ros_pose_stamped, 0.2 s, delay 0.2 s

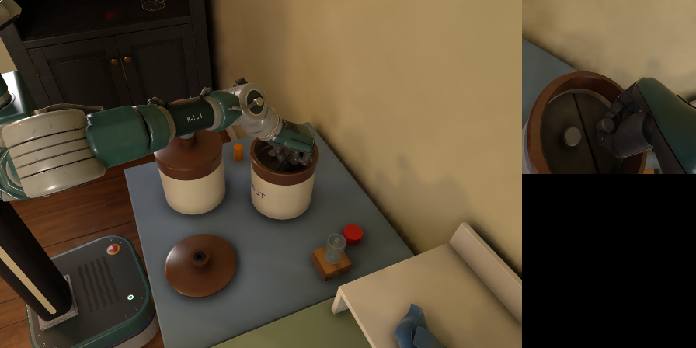R 576 -363 894, 7 -3 -100, 96 -27 8, 6, tips 15 32 124, 16 62 125, 7 45 63, -10 43 56, -22 42 51. Camera 201 -848 1491, 35 59 -72, 87 -50 1
pose: {position: {x: 0.5763, y: -0.3631, z: 0.8939}, orientation: {x: 0.796, y: 0.604, z: 0.018, w: 0.035}}
gripper: {position: 0.0064}
thumb: {thumb_x: 0.0150, thumb_y: 0.0318, thumb_z: 0.1241}
index: {index_x: 0.0160, index_y: 0.0615, index_z: 0.1252}
middle: {middle_x: 0.0068, middle_y: 0.0448, middle_z: 0.0628}
ring: {ring_x: -0.0097, ring_y: 0.0431, ring_z: 0.0558}
little: {little_x: -0.0216, little_y: 0.0418, little_z: 0.0506}

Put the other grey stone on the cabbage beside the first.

pose: {position: {x: 0.5769, y: -0.3636, z: 0.8921}, orientation: {x: 0.796, y: 0.604, z: 0.018, w: 0.035}}
gripper: {position: 0.0318}
thumb: {thumb_x: 0.0119, thumb_y: 0.0121, thumb_z: 0.1220}
index: {index_x: 0.0142, index_y: 0.0745, index_z: 0.1249}
middle: {middle_x: 0.0068, middle_y: 0.0444, middle_z: 0.0632}
ring: {ring_x: -0.0098, ring_y: 0.0433, ring_z: 0.0556}
little: {little_x: -0.0213, little_y: 0.0418, little_z: 0.0506}
